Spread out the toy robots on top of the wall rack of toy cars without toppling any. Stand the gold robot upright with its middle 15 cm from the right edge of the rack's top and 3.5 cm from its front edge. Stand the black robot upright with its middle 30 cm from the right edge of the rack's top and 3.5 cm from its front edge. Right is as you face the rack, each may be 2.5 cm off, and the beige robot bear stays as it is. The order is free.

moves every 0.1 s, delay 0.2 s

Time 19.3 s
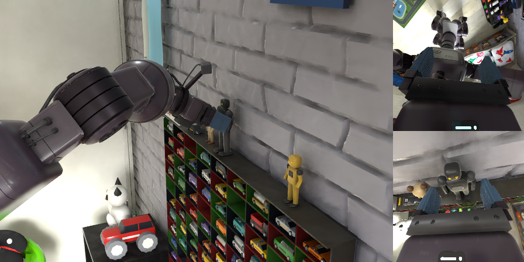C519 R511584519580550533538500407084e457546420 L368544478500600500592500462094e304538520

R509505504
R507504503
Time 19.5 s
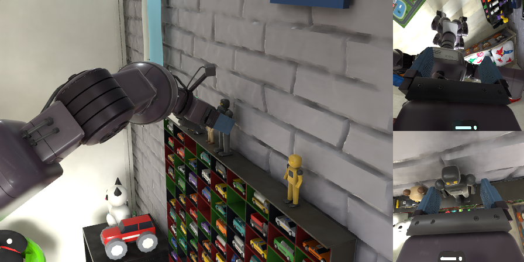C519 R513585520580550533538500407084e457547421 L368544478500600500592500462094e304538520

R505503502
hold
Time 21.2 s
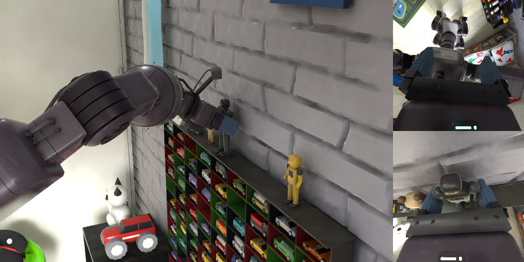C519 R516587521580550533538500407072e457548423 L368544478500600500592500462094e304538520

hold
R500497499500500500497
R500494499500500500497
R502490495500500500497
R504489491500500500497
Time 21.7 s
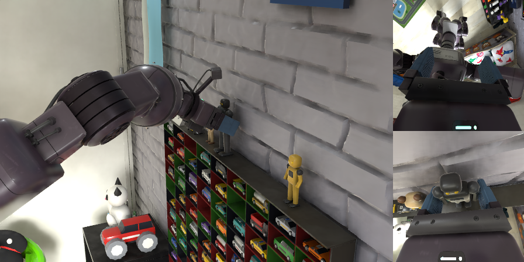C519 R516586520580550533538500407072e457547422 L368544478500600500592500462094e304538520

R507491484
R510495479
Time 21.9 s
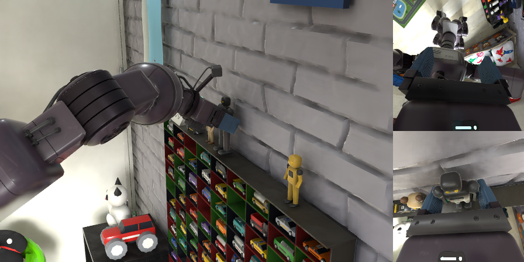C519 R516584519580550533538500408073e457547420 L368544478500600500592500462094e304538520

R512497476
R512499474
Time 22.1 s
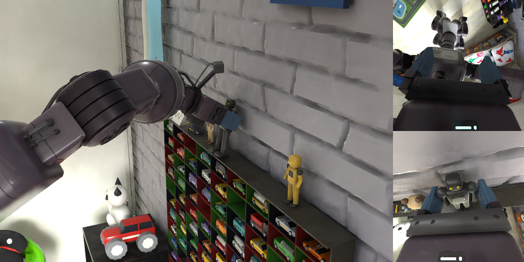C519 R517583517580550533538500408073e458547418 L368544478500600500592500462094e304538520

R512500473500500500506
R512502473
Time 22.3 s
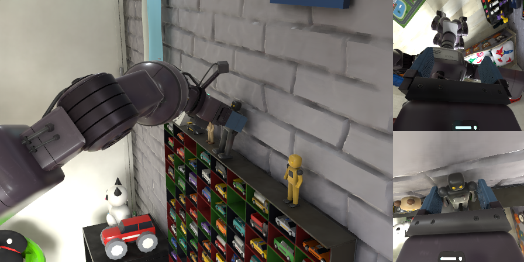C519 R521582510580550533538500408073e460548411 L368544478500600500592500462094e304538520

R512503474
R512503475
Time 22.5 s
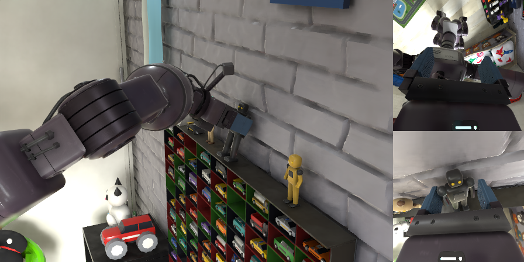C519 R522582506580550533538500408073e461548408 L368544478500600500592500462094e304538520

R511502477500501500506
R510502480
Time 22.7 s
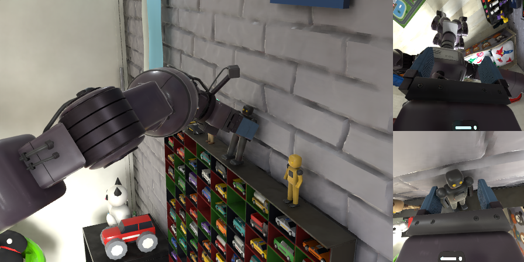C519 R525582500580550533538500408070e463550402 L368544478500600500592500462094e304538520

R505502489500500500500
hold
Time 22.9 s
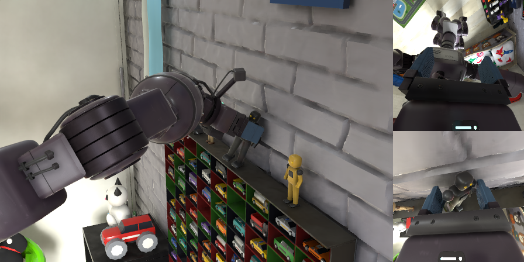C519 R528583494580550533538500407069e465552395 L368544478500600500592500462094e304538520

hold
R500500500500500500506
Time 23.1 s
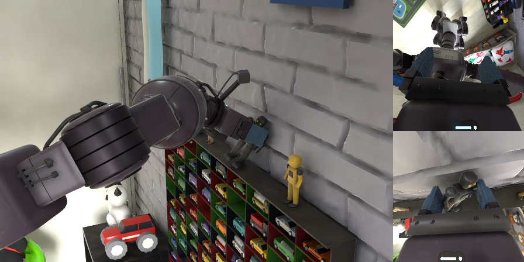C519 R529583492580550533538501407070e465553394 L368544478500600500592500462094e304538520

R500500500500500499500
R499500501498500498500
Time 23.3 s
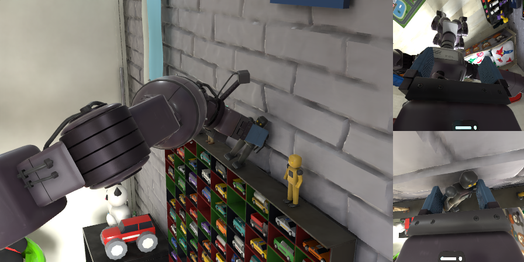C519 R529583492580550533538500407069e465553394 L368544478500600500592500462094e304538520

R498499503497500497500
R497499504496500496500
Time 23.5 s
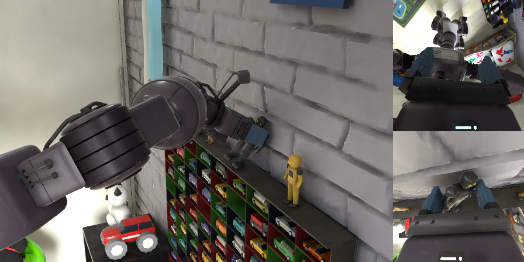C519 R529583492580550533538501407068e465553394 L368544478500600500592500462094e304538520

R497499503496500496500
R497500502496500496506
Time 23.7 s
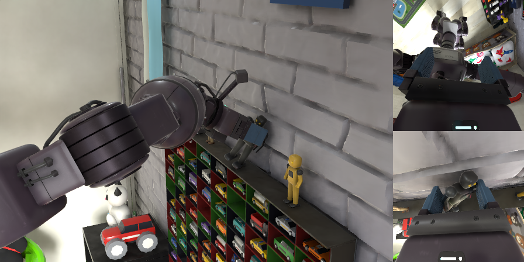C519 R528583493581549532538498407068e465552395 L368544478500600500592500462094e304538520

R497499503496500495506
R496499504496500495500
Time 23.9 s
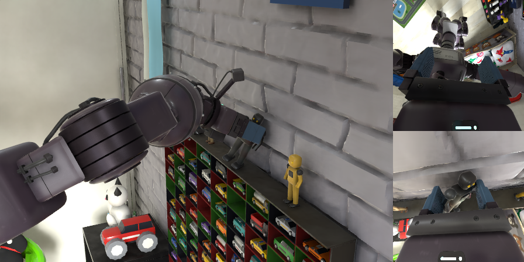C519 R528583493583547530538494408065e465552396 L368544478500600500592500462094e304538520

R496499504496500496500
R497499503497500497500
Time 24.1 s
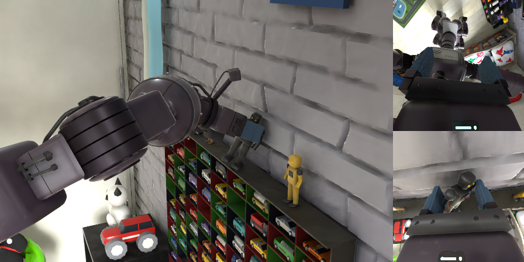C519 R527582494585544529537488408065e464551398 L368544478500600500592500462094e304538520

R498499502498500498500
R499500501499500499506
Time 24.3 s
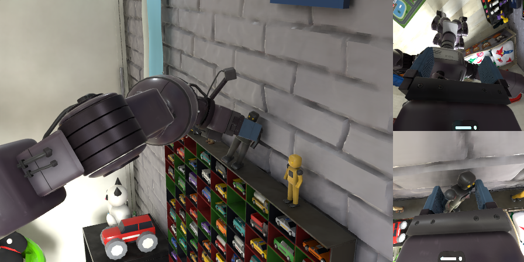C519 R526582495586543527537485408064e464550399 L368544478500600500592500462094e304538520

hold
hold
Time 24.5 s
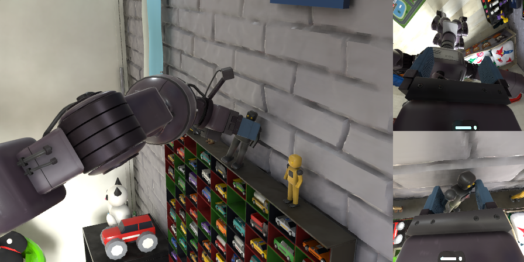C519 R526582495587542527537483408064e463550400 L368544478500600500592500462094e304538520

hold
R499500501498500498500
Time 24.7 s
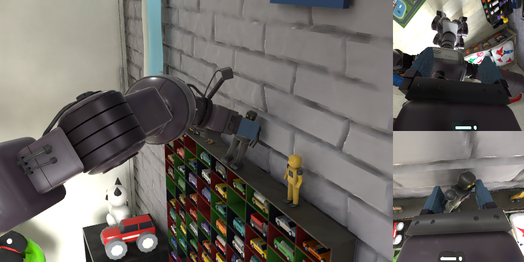C519 R525582495587542527537483409064e463550400 L368544478500600500592500462094e304538520

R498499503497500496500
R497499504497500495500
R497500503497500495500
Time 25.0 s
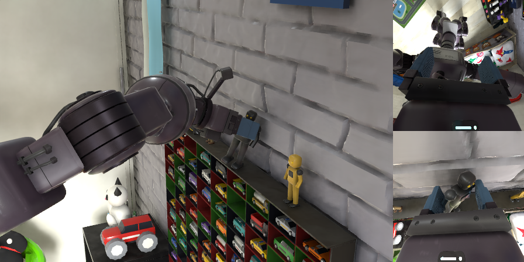C519 R525582496588541526536481409064e463549401 L368544478500600500592500462094e304538520

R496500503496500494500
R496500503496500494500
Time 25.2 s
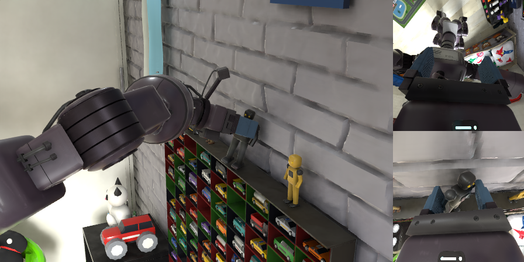C519 R525582496589539526536478409064e463549401 L368544478500600500592500462094e304538520

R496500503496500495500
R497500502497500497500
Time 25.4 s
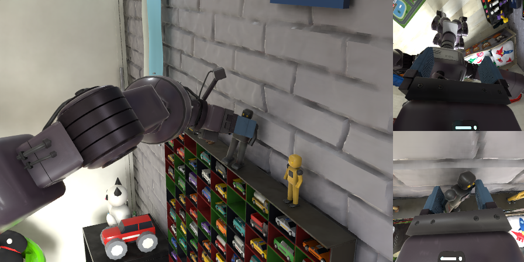C519 R524582497591534524534473410064e462548403 L368544478500600500592500462094e304538520

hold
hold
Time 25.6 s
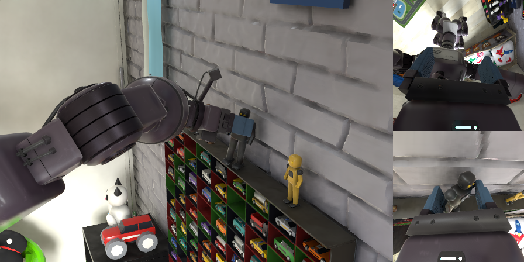C519 R523582498592532523533469411064e462548404 L368544478500600500592500462094e304538520

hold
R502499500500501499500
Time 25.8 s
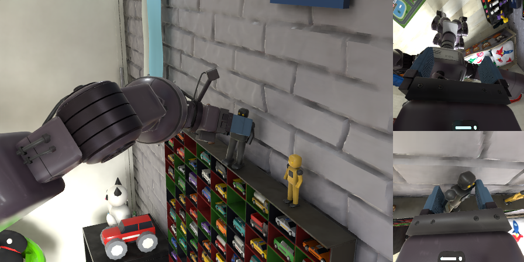C519 R523582498592532523533469411064e462548404 L368544478500600500592500462094e304538520

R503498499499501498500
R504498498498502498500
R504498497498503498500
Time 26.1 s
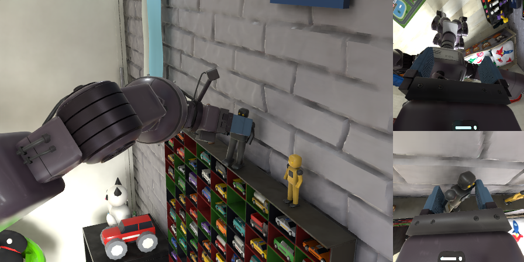C519 R523582498592531522532468411064e462548405 L368544478500600500592500462094e304538520

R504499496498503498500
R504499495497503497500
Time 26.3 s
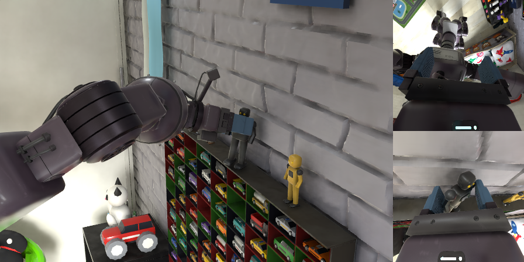C519 R524581497593530520530466411064e461547406 L368544478500600500592500462094e304538520

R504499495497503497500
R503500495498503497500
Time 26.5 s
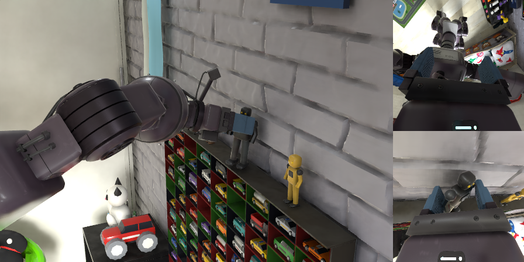C519 R525581496594529519528465411064e461547406 L368544478500600500592500462094e304538520

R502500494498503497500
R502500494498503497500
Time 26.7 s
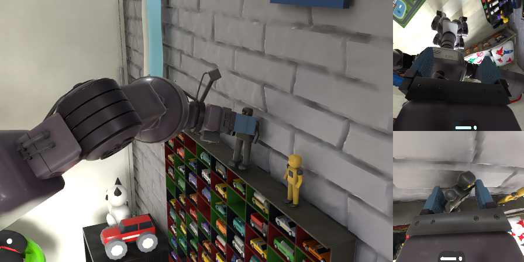C519 R526581495595527516526462411064e461547406 L368544478500600500592500462094e304538520

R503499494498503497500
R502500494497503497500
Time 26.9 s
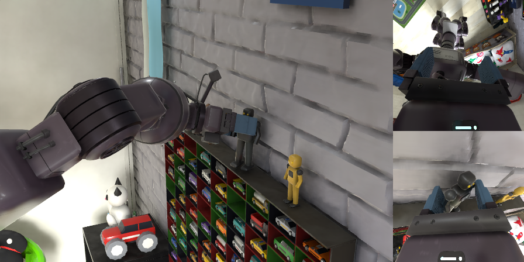C519 R526581494596525513522460411064e461547407 L368544478500600500592500462094e304538520

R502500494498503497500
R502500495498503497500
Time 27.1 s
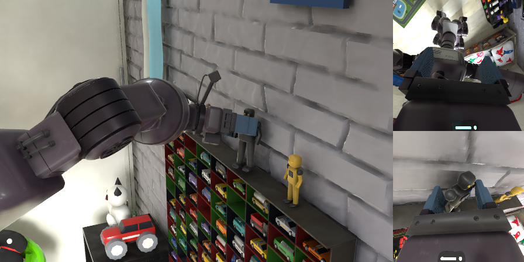C519 R527581492597523510519458411064e461547407 L368544478500600500592500462094e304538520

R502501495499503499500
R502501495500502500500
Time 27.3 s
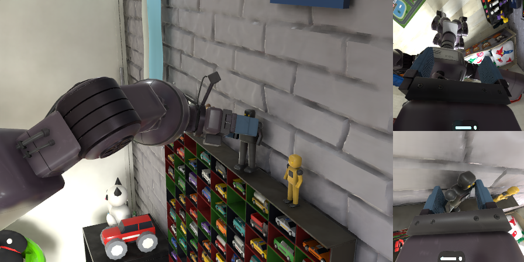C519 R527581491598521508516456411064e461547407 L368544478500600500592500462094e304538520

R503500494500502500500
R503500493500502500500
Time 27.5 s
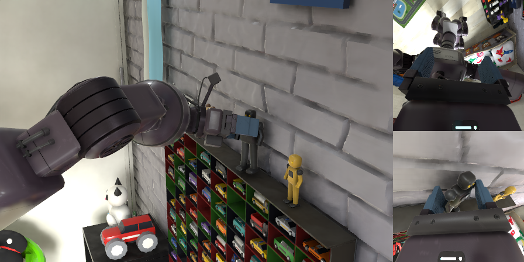C519 R528581490598520506514456412064e461547407 L368544478500600500592500462094e304538520

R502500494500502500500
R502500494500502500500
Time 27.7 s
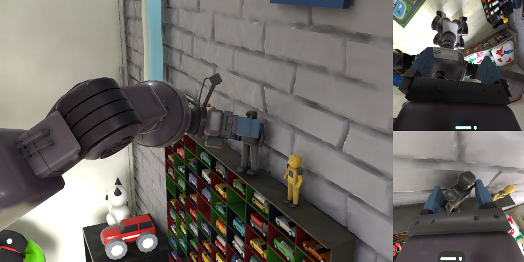C519 R529581489598520504513456411064e461547406 L368544478500600500592500462094e304538520

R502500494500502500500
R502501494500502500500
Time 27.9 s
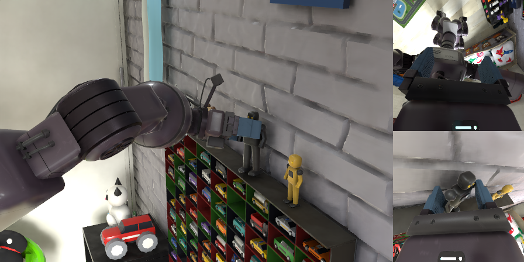C519 R529581488598520503512456411064e461547406 L368544478500600500592500462094e304538520

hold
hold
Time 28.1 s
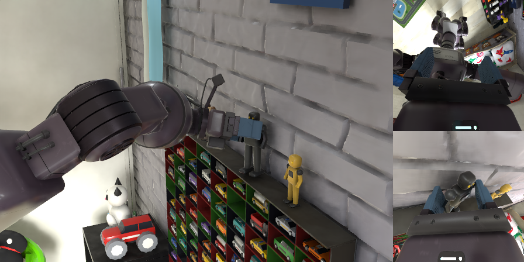C519 R529581486598520501511456411064e461547405 L368544478500600500592500462094e304538520

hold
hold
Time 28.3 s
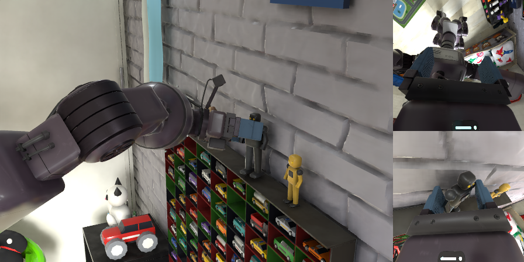C519 R530581486598520501510456411064e461548405 L368544478500600500592500462094e304538520

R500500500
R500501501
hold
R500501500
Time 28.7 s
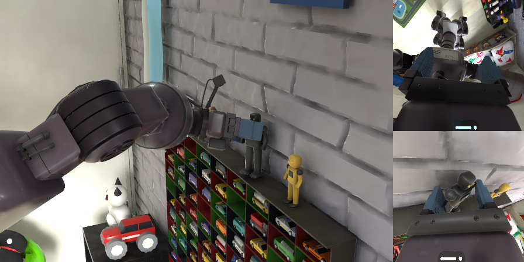C519 R530582486598520501510456411064e461548405 L368544478500600500592500462094e304538520

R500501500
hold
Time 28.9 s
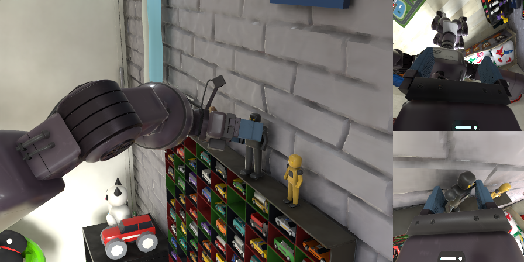C519 R530582486598520501510456411064e461548405 L368544478500600500592500462094e304538520

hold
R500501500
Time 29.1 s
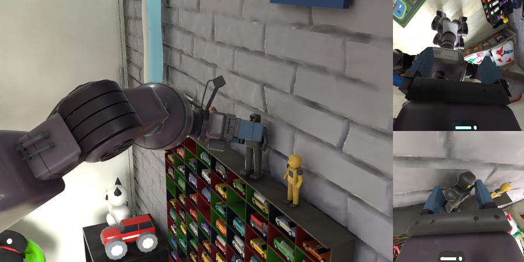C519 R530582486598520501510456411064e461548406 L368544478500600500592500462094e304538520

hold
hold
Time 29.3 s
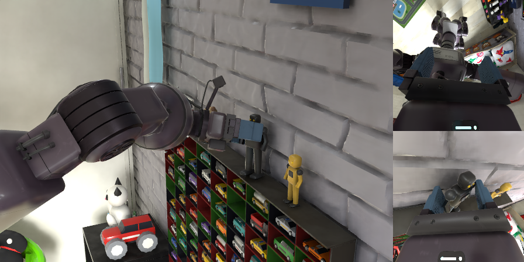C519 R530582486598520501510456411064e461548406 L368544478500600500592500462094e304538520

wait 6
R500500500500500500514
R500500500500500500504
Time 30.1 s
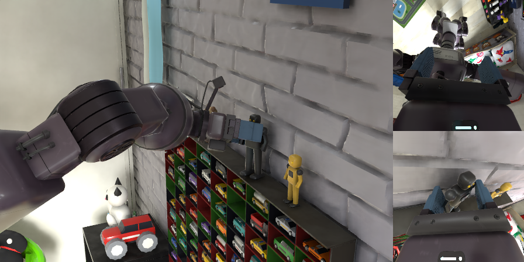C519 R530582486598520501510456411064e461548406 L368544478500600500592500462094e304538520

R500500500500500500515
hold
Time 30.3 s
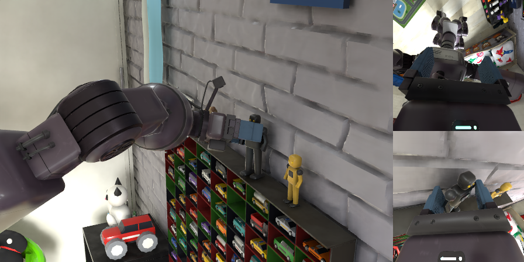C519 R530582486598520501510456411072e461548406 L368544478500600500592500462094e304538520

hold
hold
